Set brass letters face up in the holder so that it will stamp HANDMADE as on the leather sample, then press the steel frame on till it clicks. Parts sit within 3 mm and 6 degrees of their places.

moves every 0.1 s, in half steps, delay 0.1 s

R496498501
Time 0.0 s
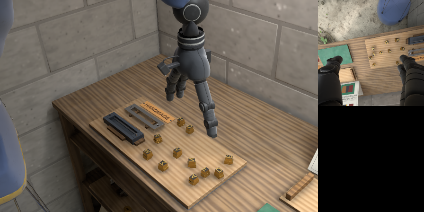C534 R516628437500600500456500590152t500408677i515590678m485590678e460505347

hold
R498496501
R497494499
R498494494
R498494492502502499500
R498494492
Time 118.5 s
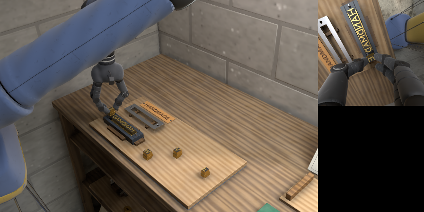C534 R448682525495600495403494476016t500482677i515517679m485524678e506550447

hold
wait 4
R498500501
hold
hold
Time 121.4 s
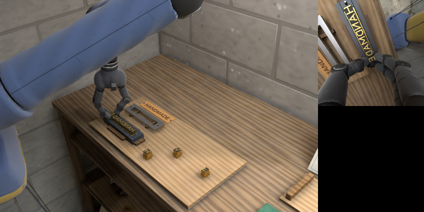C534 R449688524494600494403493478015t500484676i515519679m485524678e508555447

R498500501t500499500i500501500m500501500
R498496501t500497500i500502500m500503500
R496492501t500496500i500503499m500504500
R498478501t500495500i500504500m500505500
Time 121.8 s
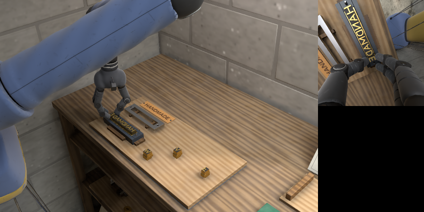C534 R449687524494600494403493478018t500483676i515521680m485525678e508555447

R501468502500498500500t500487500i500512499m500511500e494476487
R517470501501490497500t500479500i500518499m500518500
R539480502503480497500t500479500i500518499m500517500
R568490503505466496500m500509499
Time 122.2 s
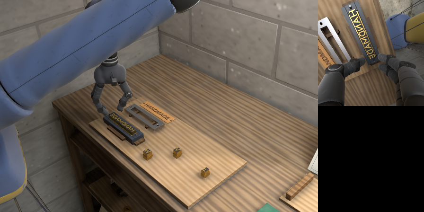C534 R450682524495600495403493475043t500469676i515532679m485536678e507551445

R591498502504456494500m500501500
R594504503506454494500m500498500e505492463
R583508504506458494500e506496467
R556514503505470496500e508506479
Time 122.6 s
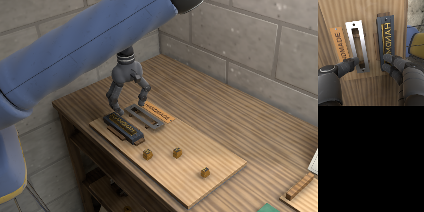C534 R468682524498600498415497448066t500456676i515543678m485544678e508549437

R530520501503484497500
R511520501
R502516499501498497500
R498508501
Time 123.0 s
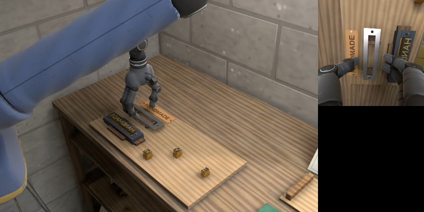C534 R477686525500600500424500436065t500455676i515543678m485543678e510550434

hold
R496498501
hold
hold
R496506501
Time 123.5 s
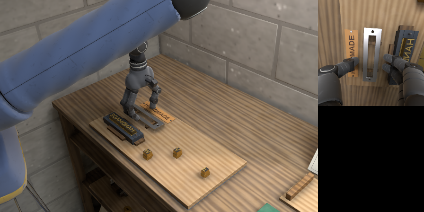C534 R477688525501600500424501435065t500455676i515543678m485543678e510551434

R496514501498500501500
R496522501
R496522501
R498518501
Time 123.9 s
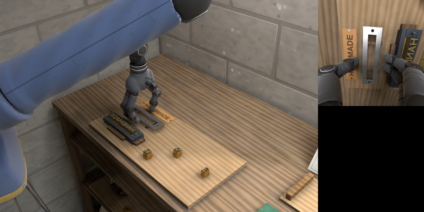C534 R477692525500600499424500435065t500455676i515543678m485543678e511554436

R498510501
hold
hold
Rt500504501i500495500m500495500
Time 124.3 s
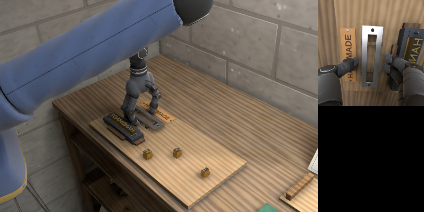C534 R477693525501600500424500435066t500455676i515543678m485543678e511555437

R498500501
Rt500505500i500495500m500495500
Rt500505500i500495500m500495500
Rt500505500i500495500m500495500
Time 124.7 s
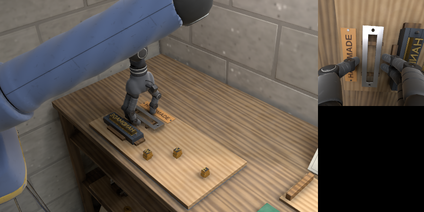C534 R477693525501600500424501435058t500458677i515539678m485539678e511555436

Rt500505500i500495500m500495500
Rt500505500i500495500m500494500
Rt500505500i500499500m500499500
Rt500506500
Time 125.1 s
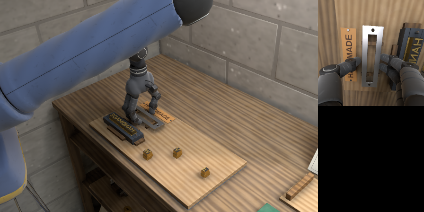C534 R477693525501600500424501435050t500461677i515534678m485533679e511555436

Rt500501500i500499500m500499500
Rt500511497i500490498m500490498
Rt500522493i500482495m500481495
Rt500531488i500476492m500476492
Rt500530489
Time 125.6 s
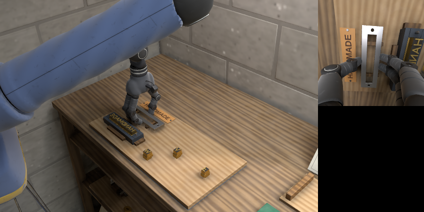C534 R477694525500600499424500435044t500465676i515531678m485531678e511555437

Rt500530489m500476492
Ri500477493
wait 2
R498492501
R496482501
R496464501
R496452499
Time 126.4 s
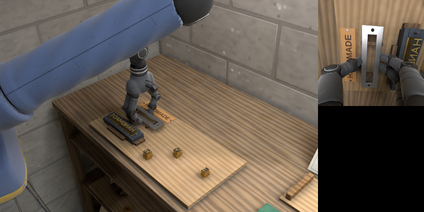C534 R477693525500600499424500435043t500465676i515531678m485531678e511555436

R487454492e492472482
R472466480e494478481
R449480460500500500500e499486477
R431492444e501492477
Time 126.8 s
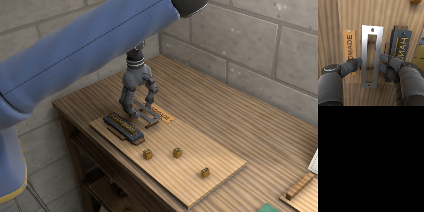C534 R474685523500600500424500435043t500465676i515531678m485531678e509549433

R428498441e502498480
R440500450e503502484
R463502470e503504491
R483502487e503506495
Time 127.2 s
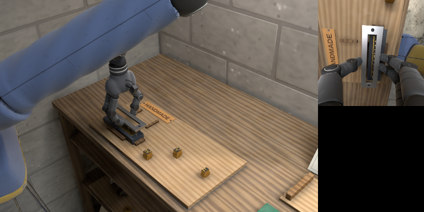C534 R460684511501600500424501435043t500465676i515531678m485531678e509547429

R493500498e503506497
Re503504497
hold
hold
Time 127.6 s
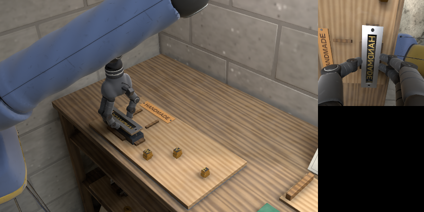C534 R458685509500600500424500435043t500465676i515531678m485531678e510548429

hold
R498500501
R499504503
R497506503
R496504501
